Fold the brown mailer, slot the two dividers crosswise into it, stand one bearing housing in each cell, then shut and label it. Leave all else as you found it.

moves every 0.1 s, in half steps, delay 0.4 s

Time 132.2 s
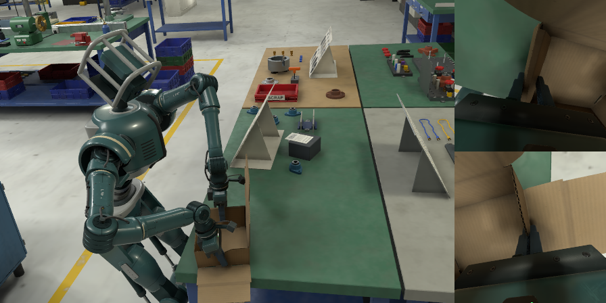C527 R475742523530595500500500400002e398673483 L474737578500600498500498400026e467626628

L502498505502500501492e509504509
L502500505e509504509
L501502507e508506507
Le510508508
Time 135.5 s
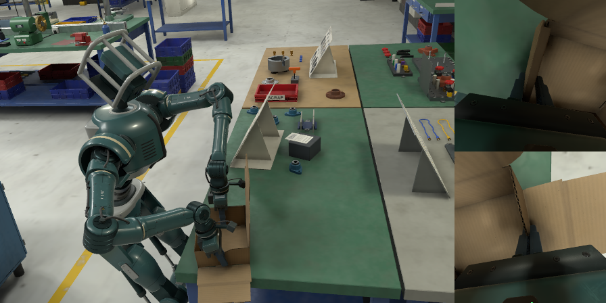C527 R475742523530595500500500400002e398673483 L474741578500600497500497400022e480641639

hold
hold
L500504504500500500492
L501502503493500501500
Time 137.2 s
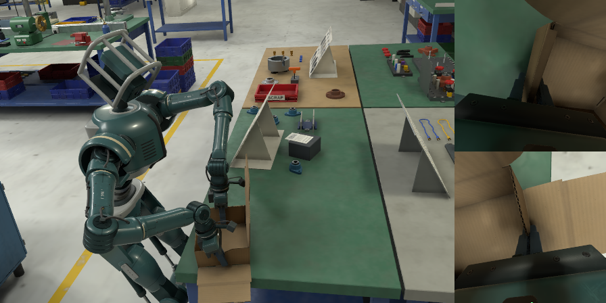C527 R475742523530595500500500400002e398673483 L475741579500600494500494400028e481640642

L499500502500500500500
L500500500494500499493
L501500503493500501500
L500500500496500500496
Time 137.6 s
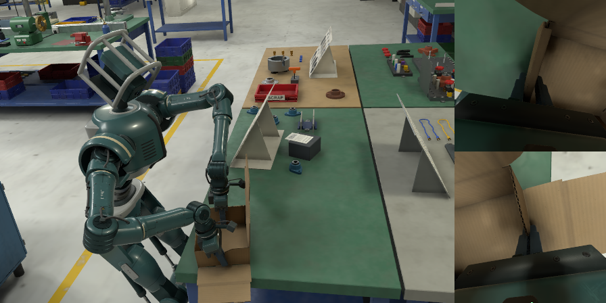C527 R475742523530595500500500400002e398673483 L474742579500600502500502400021e480642639

hold
L500500500500500500496
hold
hold
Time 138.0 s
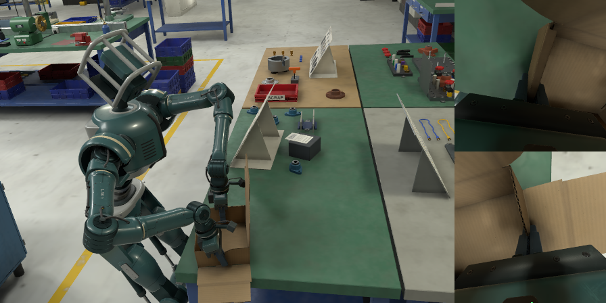C527 R475742523530595500500500400002e398673483 L474741580500600498500498400011e481642641

L503500499502500501508
L503500499503500499500
L503502499503500499500
L502506501
L502510501
L502512501
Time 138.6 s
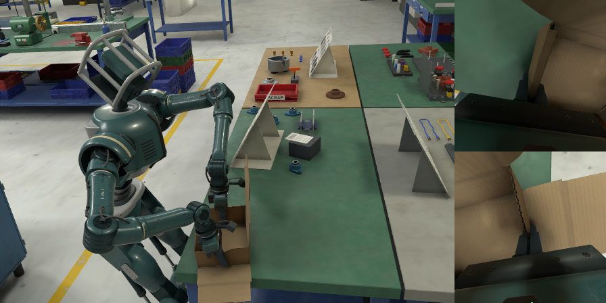C527 R475742523530595500500500400002e398673483 L474741580500600499500499400010e481642641

L500512500502500501508
hold
L500510500
hold
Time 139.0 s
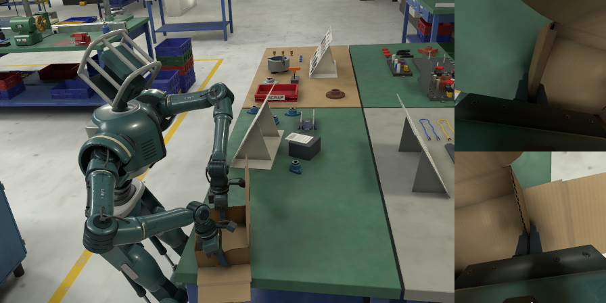C527 R475742523530595500500500400002e398673483 L475742580500600500500500400011e481642640

hold
hold
L503504499501500485500e492490489
L503498499500500470500e486480481
L501496498499500465500e483480477
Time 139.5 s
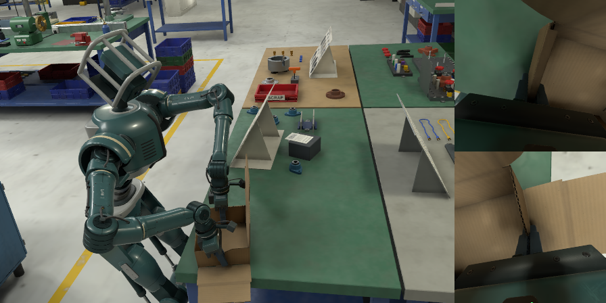C527 R475742523530595500500500400002e398673483 L475742580500600500500500400011e481643640

L504494497499500465500e484486475
L504494497499500465500e485492473
L504494497497502464500e485500473
L501496498498502462500e486510472
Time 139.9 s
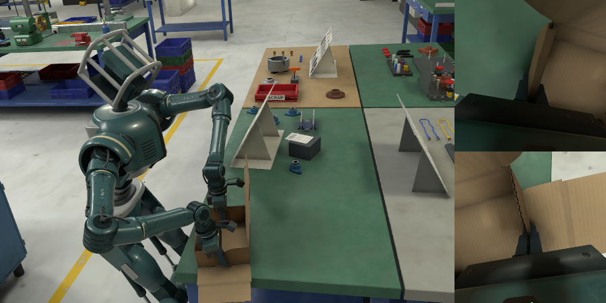C527 R475742523530595500500500400002e398673483 L475742580510599500500500400010e480641638

L500498496499502465500e489518471
L498504495498502478500e496522482
L496512495e505524496
L496518495e508526502
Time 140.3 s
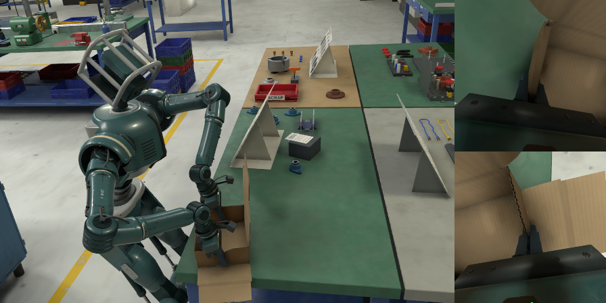C527 R475742523530595500500500400002e398673483 L476741580535594500501500400011e477640633

L498522495e509528505
L498520495497504501500e505522503
hold
hold
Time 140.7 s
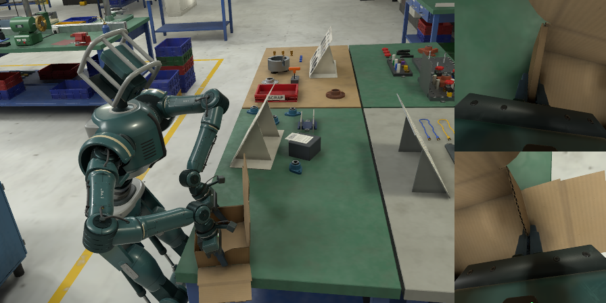C527 R475743523530595500500500400002e398672483 L476742581550586501502500400011e476644629

hold
R502502496500502500514 L499512497499504497490e501512498
R504492493501502503523 L499510497e505516503
R503472486504504509500
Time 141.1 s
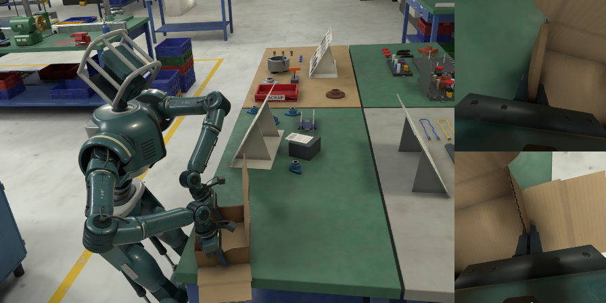C527 R475743523530595500500500400002e398673483 L476742580549587500501499400011e477647631

R500458484509506516511 L500508500
R497446485512510520500
R494438485511516522500
R494440485512522520500
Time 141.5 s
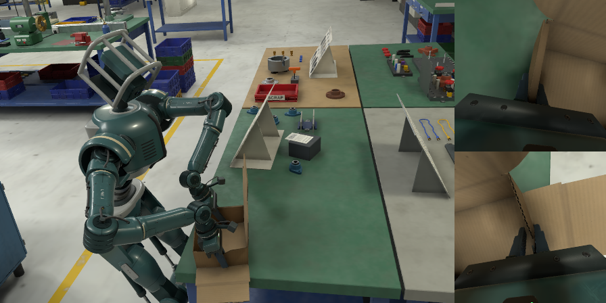C527 R476741522528596501499501400022e398673482 L476742580549587499500499400010e478648632

R497450485513528518500
R497472485510532515500
R501490487508534511500e504490500
R501500487506534510500
